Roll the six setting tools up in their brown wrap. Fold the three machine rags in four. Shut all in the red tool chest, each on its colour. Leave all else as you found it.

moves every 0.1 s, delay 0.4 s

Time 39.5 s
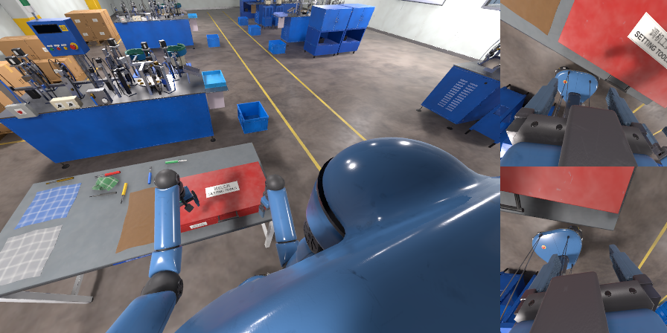C549 R526697345500600500580500560094e538655268 L430675333500600500580500561094e443640258 E464550

hold
E508501
E530502
E561505
E593507
E620509
E637511
E644511
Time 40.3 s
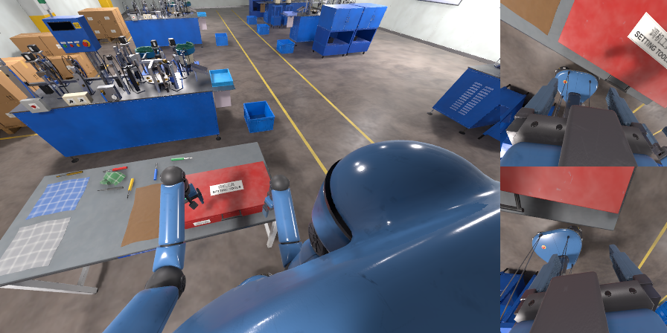C550 R534697343500600500584500554094e541655266 L437675338500600500584500555094e445639262 E468550

E640511
E624510
E598508
E564505
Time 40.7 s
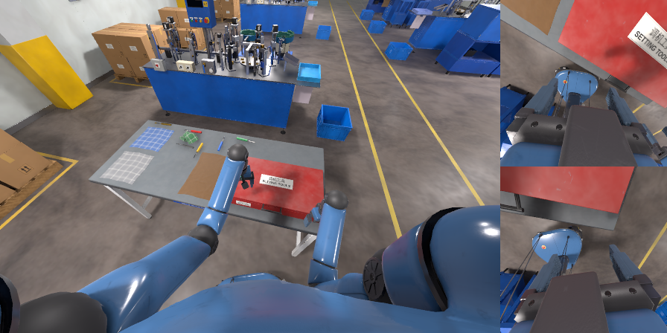C552 R586696313500600500600500505094e554654242 L500674357500600500600500506094e468639287 E498552

hold
hold
hold
hold
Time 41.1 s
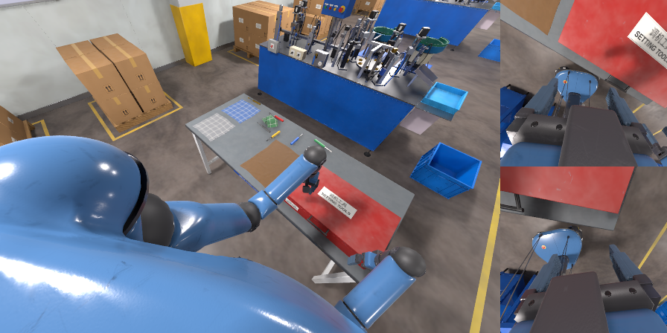C554 R616695260500600500589500454094e552653215 L563673342500600500589500455094e501638297 E528555

hold
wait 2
B501502498
B503507491
B506515483
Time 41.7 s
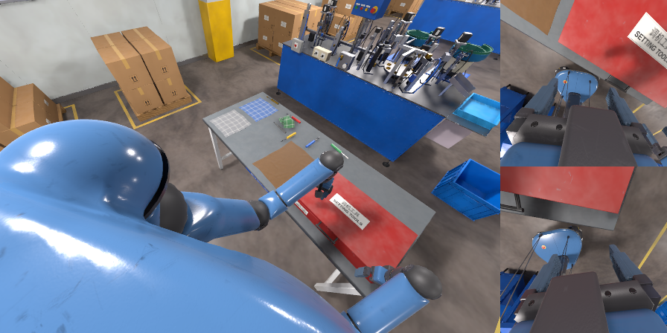C555 R618695251500600500585500448094e551653212 L571673337500600500586500448094e506638297 E532555

B510523475
B514530466
B517535458
B519541452
R500500501 B522546446
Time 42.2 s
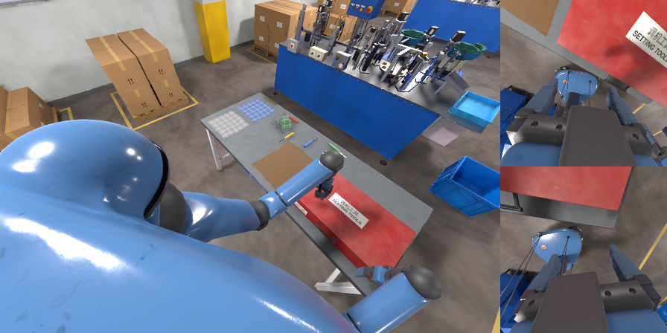C555 R617696252500600500585500448094e550653213 L571673337500600500586500448094e505638298 E532555

B525551440
B527554435
B529557432
B530560429
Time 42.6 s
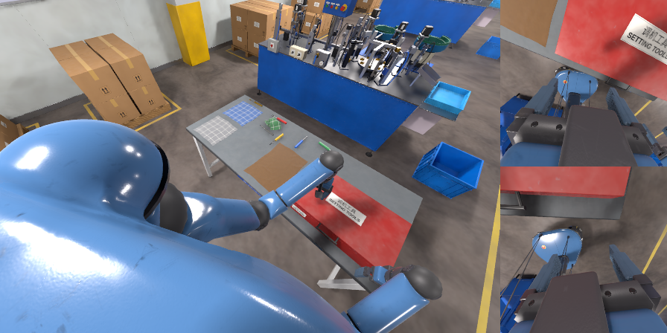C555 R618695251500600500585500448094e551653212 L571673337500600500586500448094e506638297 E532555

B530561428
B531562427
B531561427
B530560428
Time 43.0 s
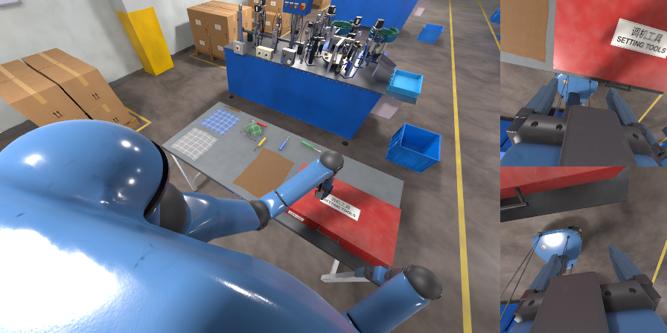C555 R618695252500600500585500448094e551653213 L571673337500600500586500448094e506638298 E532555

B529557432
B528555434
B525552439
B522548444
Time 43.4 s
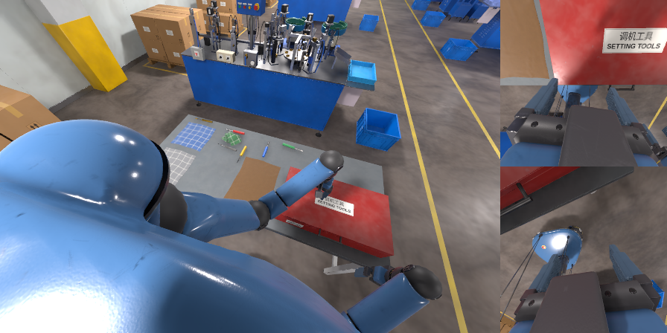C555 R618695251500600500585500448094e551653212 L572673337500600500586500448094e507638297 E532555

B520542450
B517536457
B514530465
B511524472
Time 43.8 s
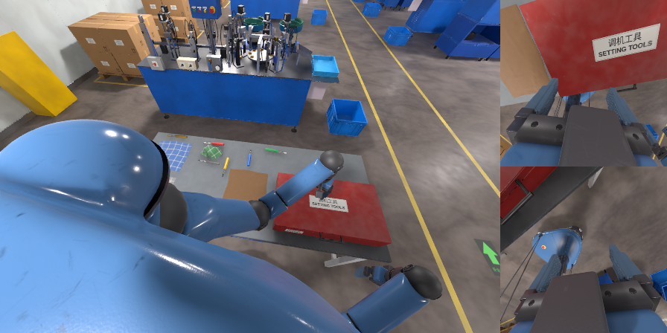C555 R618695251500600500585500448094e551653211 L571673337500600500586500448094e506638296 E532555

B508517480
B504510489
hold
hold
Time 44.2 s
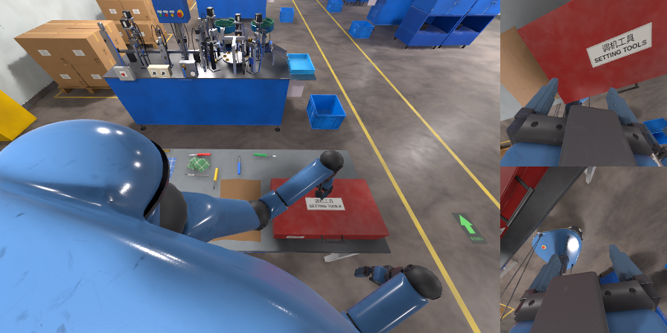C555 R618695251500600499585500448094e551653211 L572673337500600500586499448094e507638296 E532555

hold
hold
hold
hold
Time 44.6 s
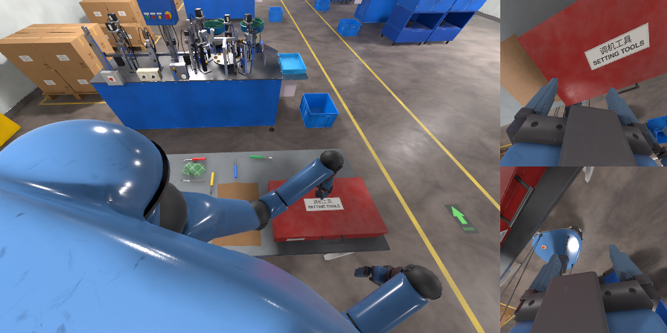C555 R618695251500600499585500448094e551653211 L571673336500600500586500448094e506638296 E532555

hold
hold
hold
L493502506500498500497
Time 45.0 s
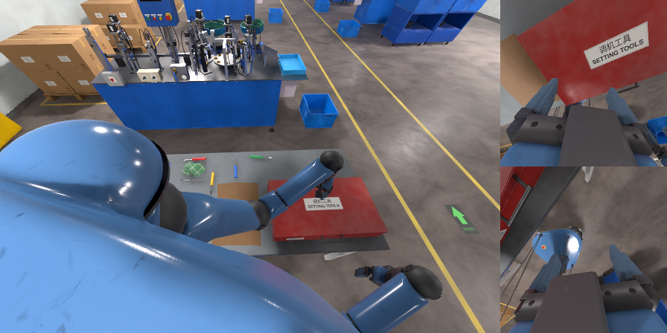C555 R618695252500600500585500448094e551653212 L571673337500600500586500448094e506638297 E532555

L484506514500497500493
L475508519500496500500
L469509522500494500489
L467510523500494500500
